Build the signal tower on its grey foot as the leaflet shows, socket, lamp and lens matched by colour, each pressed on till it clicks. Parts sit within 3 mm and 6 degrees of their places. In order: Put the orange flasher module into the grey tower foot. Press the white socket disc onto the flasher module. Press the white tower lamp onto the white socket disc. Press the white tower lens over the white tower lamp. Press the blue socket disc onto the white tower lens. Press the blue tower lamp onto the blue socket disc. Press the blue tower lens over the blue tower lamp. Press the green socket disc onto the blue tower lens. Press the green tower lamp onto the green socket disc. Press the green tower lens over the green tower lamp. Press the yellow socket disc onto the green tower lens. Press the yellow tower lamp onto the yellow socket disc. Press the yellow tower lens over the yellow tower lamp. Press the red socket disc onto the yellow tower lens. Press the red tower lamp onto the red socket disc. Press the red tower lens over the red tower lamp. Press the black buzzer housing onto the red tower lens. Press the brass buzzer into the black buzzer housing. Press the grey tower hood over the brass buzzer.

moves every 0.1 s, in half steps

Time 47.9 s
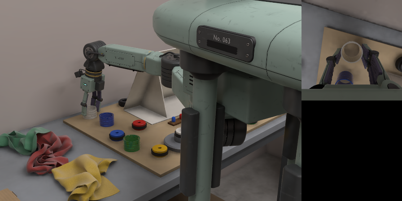C521 R436644608483598511554500584055e518587545

R500498500
R503480497500498500500
R508462490500496500500
R531450472500488500500
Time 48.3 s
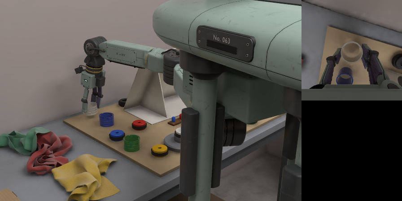C521 R437639608483598511553500585054e519585546

R554450451500480500500
R572454440500476500500e611482504
R576462434497474501500e608492499
R578470435496472500500
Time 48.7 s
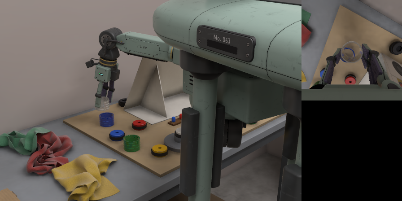C521 R453629594480598509536499593054e542581547

R581472433496470499500
R583476434498468499500
R585478433498468499500
R584480437496468499500
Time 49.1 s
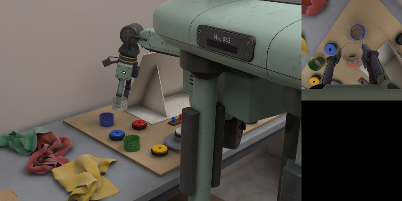C521 R472624579479598504513499599054e564580542

R586482438496468499500
R585484439498468499500
R587486440498468499500
R587488440496468499500
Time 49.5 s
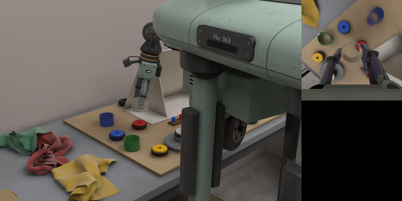C521 R491620566479598499489499599054e583581534

R589492439496468499500
R593494441499468497500
R590496444498470499500
R590504444498474499500
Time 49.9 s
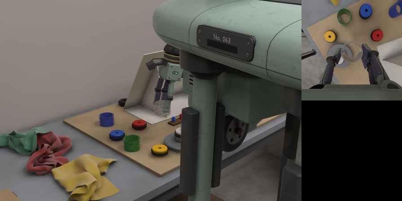C521 R510619554480598494467499594054e599585522

R589514445498476499500e566518427
R571528458498478499500e553502433
R547540474498484499500
R525542486
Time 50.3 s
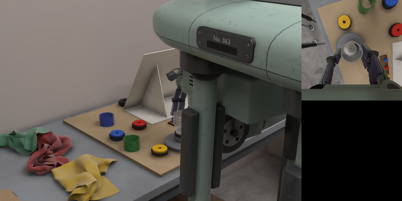C521 R524626546481598491455499589054e611588508

R508534497
R502520501
hold
hold
hold
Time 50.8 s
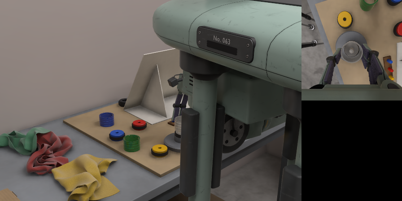C521 R525629546481598491455499589054e612591507

R500506500
R500512500
R500516500
R500516500
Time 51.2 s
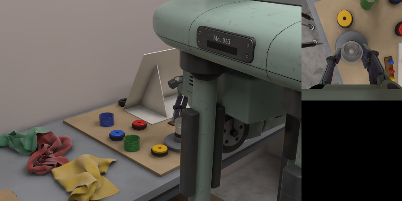C521 R525632546481598491455500589054e612592507

R500516500
R500518500
R499520502499498497500
hold
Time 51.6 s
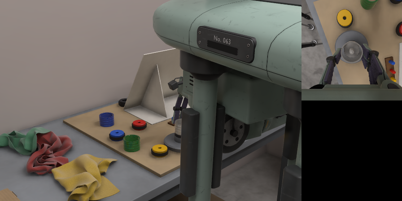C521 R525632546481598491454500589054e612593507

R499508502
R499500502
R500496500
hold
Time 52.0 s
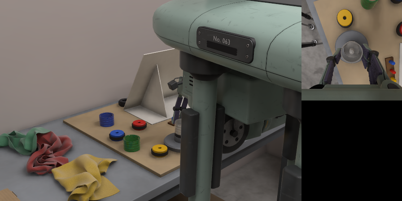C521 R525632546481598490454500589054e612592507

hold
R500500500500500500500
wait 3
R500500500500500500515
hold
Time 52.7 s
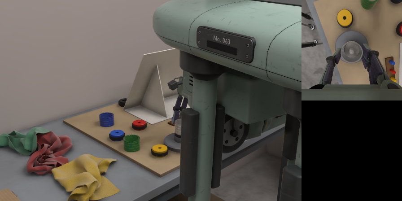C521 R525632546481598491455500589057e612592507

hold
hold
hold
hold
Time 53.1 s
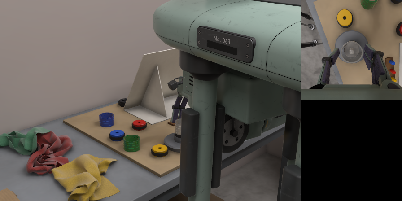C521 R525632546481598490455500589070e612592507

R497492501
R492472503501500498500
R474458511501500496500
R442458522502500494500
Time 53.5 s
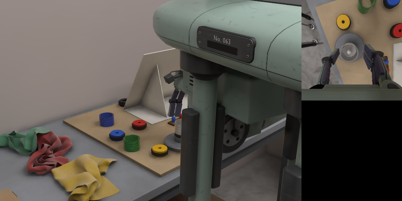C521 R521626547483598491455500589070e610588510

R414468530503500493500
R399488530506500491500
R396506529506500490500
R397520525506500490500
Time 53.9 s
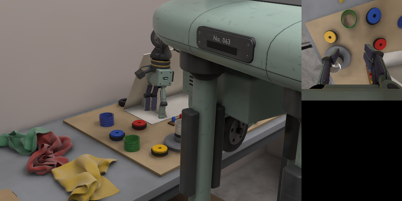C521 R499624554491599494454501589070e592579527

R396530523506500491500
R399538520506500491500
R404544517507500492500
R412546514507500494500
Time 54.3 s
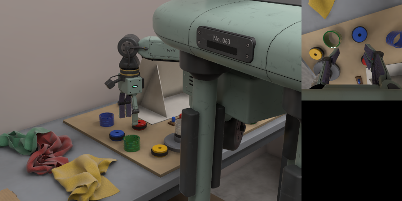C521 R477632557498600498454501589070e569577540

R427542509504500495500
R452534506503500497500
R473524504
R489512500502500501500
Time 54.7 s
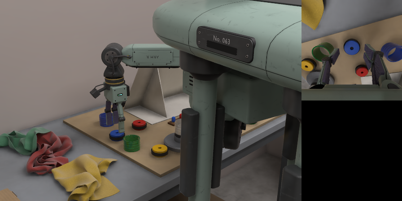C521 R467639558500600500454500589070e557579544

hold
hold
hold
R499520502500500500494
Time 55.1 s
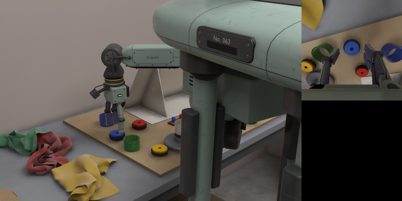C521 R467639558500600500454500589070e557579544

R499538502
R500536500
R500522500
R500510500
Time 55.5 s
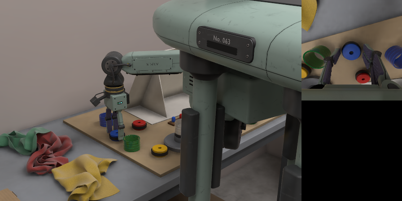C521 R467645558500600500454500589064e556582545

hold
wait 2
R500500500500500500481
hold
hold
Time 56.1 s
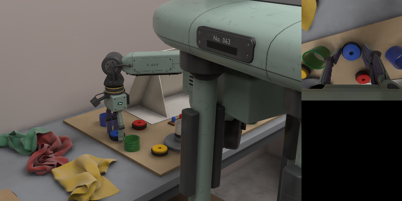C521 R467646558500600500454500589060e557582545

hold
hold
hold
hold
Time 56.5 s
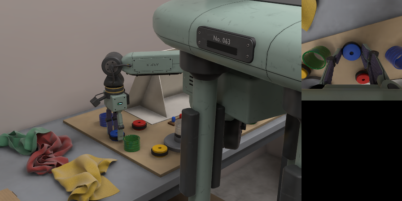C521 R467646558500600500454500589055e557582545

hold
R505490498
R510470496
R528452490
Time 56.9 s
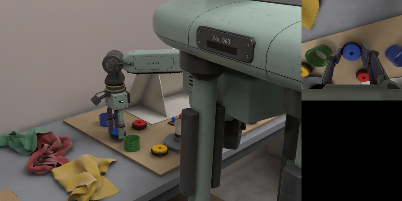C521 R468643558500600500454500589054e558581544

R555440481
R578440473
R589444471
R596454472
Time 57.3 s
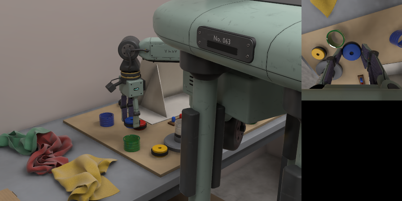C521 R484630553499600501454499589054e573574538

R601460474
R603468475
R607474476
R603484481
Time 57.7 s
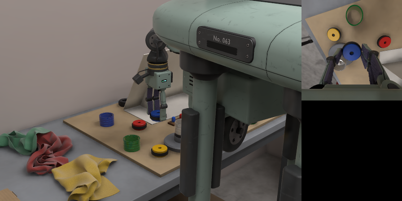C521 R503623548500600501454499589054e593573525

R595492484
R578502488
R550510494
R526512500e517518485
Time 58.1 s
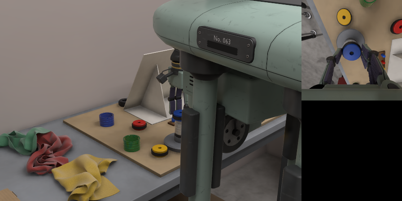C521 R522622545500600500454499589054e606576513

hold
hold
hold
R500508500
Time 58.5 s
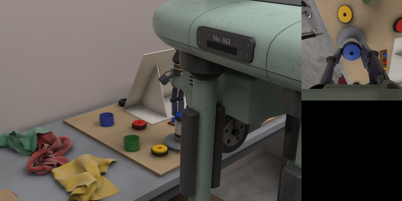C521 R524623546500600500454500589054e607578512

R501516498
R499518497
R500516500
R499514502
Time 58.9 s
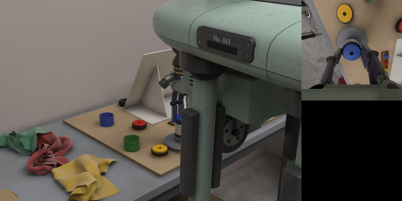C521 R524626545500600500454500589054e607579512

R499518502
R500520500
hold
R500508500
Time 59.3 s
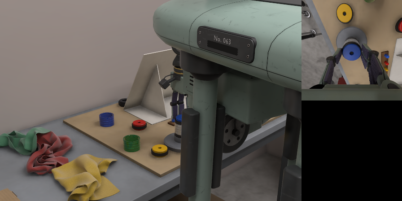C521 R524627545500600501454499589054e607579512

R500500500
R498498499
hold
hold
R500498500500500500514
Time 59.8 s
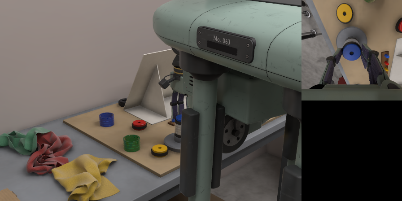C521 R524627545500600500454500589054e607579512

hold
hold
hold
hold
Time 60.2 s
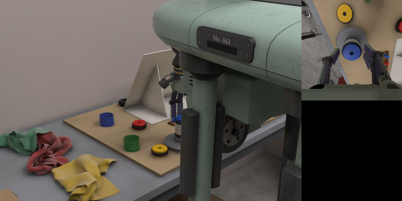C521 R524626545500600500454500589069e607579512

hold
R499490504
R498472510
R495464533e484462507
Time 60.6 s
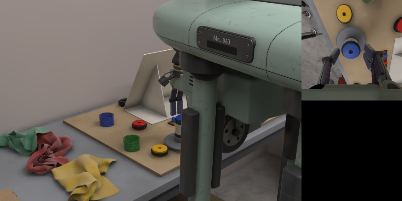C521 R524623546500600500454500589069e606577513

R492468568e472450517
R490484593e463470533
R489508601e461500543
R488530603
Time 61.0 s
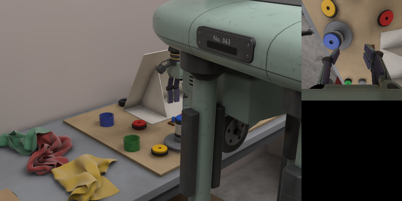C521 R521620564500600500454500589069e599571519

R489548597
R491556585502500501500
R492560572
R493554553
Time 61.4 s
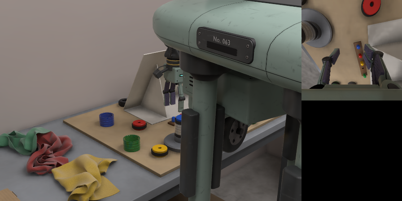C521 R519631583500600499454501589069e590578528

R495540533
R500524517
R499512508
R499504502
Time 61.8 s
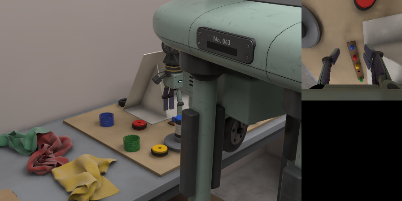C521 R519637588500600500454500589069e588581531

hold
hold
R498510499500500500460
R498522499500500500460
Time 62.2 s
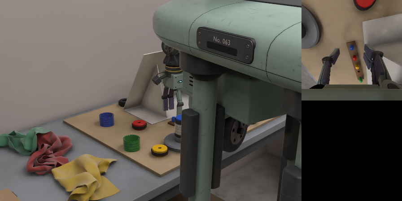C521 R518638588500600500454500589068e588581531

R498530499500500500460
R500532500500500500463
R500524500
R500514500
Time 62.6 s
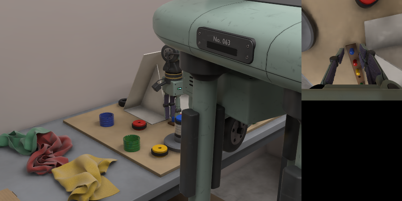C521 R518644588500600500454500589043e588584531

hold
hold
hold
R500500500500500500480
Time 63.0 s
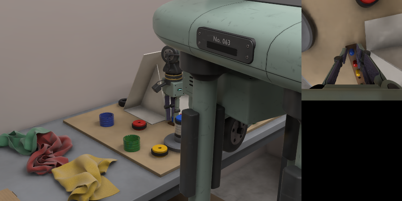C521 R518645588500600500454500589026e588584531

hold
hold
hold
hold
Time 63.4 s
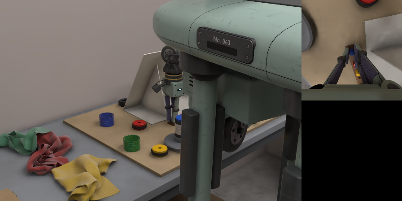C521 R518645588500600500454500589013e588584531

hold
hold
hold
R500490500
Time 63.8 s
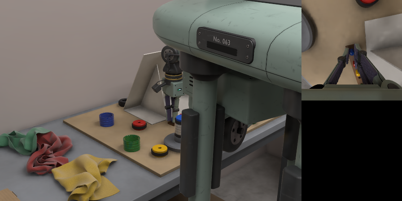C521 R518645588500600500454500589013e588584531

R501474498
R503454488
R506436468
R512428449
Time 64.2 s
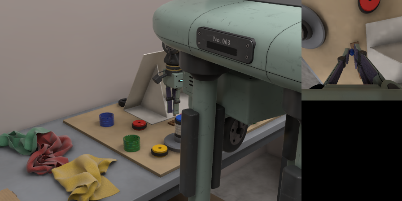C521 R519633583500600501454499589013e590579529

R515432437
R515440426
R513446419
R513454415
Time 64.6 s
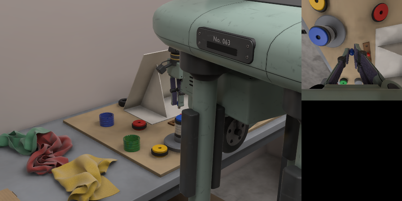C521 R523620567500600501454499589013e598572520

R511464409
R508478411
R504494420
R500506437
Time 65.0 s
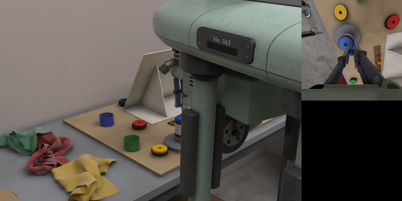C521 R524617549500600501454499589013e605569511

R499512461
R497512480
hold
hold
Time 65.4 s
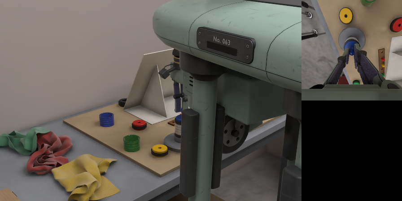C521 R524618545500600500454500589013e606569510

hold
R500506500
R501514498
R501518498
R500518500
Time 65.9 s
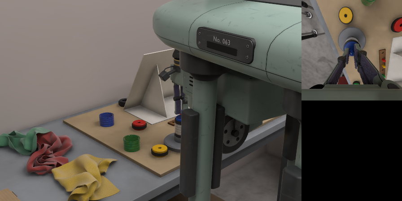C521 R524620545500600500454500589013e607571510

R500514500
R500514500
hold
hold
R501506498
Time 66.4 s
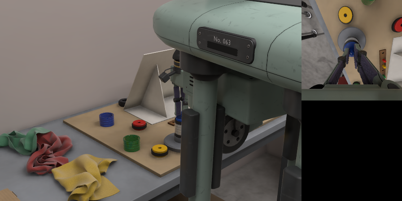C521 R524621545500600500454500589012e607571510

R501498498
R499496497
hold
hold
R500498500500500500540
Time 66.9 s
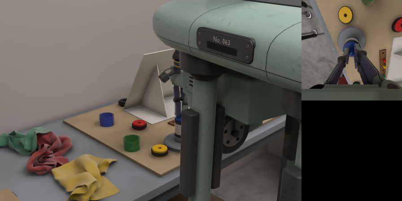C521 R524621545500600500454500589012e607571510

R500500500500500500540
R500498500500500500540
R498496499500500500540
R492482503500500500540
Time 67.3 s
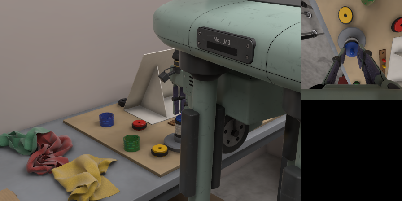C521 R524621545500600500454500589036e606571510

R481472510500500500534
R452476524
R422488538
R410500548
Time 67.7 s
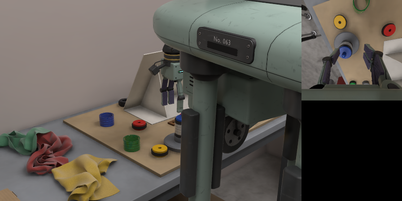C521 R516616549500600500454500589068e598567518

R405508552
R409514554
R408518556
R410524558
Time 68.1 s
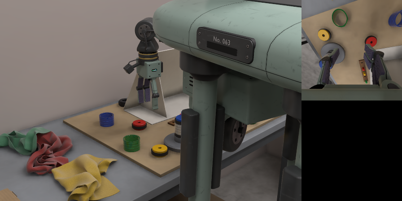C521 R496618560501600500454501589070e578566532

R411526561
R415528561
R417530561
R418536564
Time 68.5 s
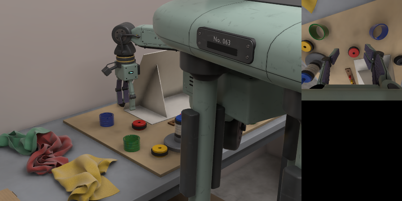C521 R474625574501600499454501589070e558570542

R421536563
R428534560
R438534552
R459530537
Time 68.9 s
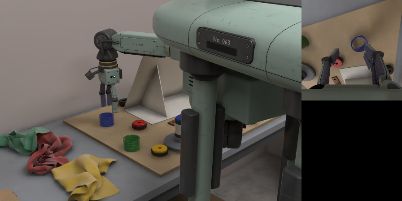C521 R458632587501600499454501589070e538575546

R475522524
R490512513
hold
hold
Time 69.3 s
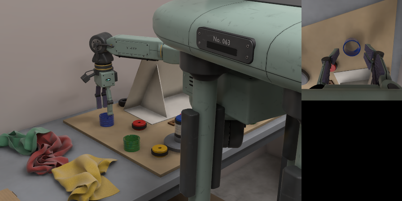C521 R455635590500600500454500589070e534577546

hold
R500524500500500500494
R500546500
R497544501
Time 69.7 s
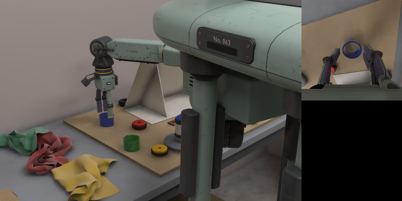C521 R455640590500600500454500589064e534580546

R499526502
R500510500
hold
hold
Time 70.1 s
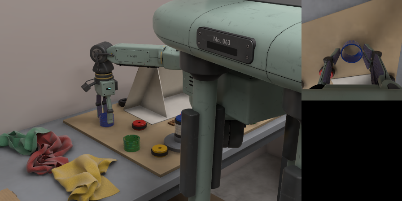C521 R455644590500600500454500589064e534581547

hold
R500500500500500500480
hold
hold
hold
